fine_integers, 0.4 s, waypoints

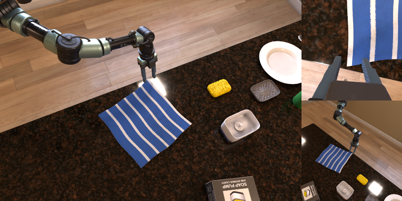R 601 114 945, 19 -15 -97, -60 -80 1, 40. Camera 749 -486 1941, -9 44 -89, 94 33 7
60081,11389,94487,28832,-9581,3500,4041

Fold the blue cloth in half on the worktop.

60864,10699,92613,28904,-9624,3565,4041
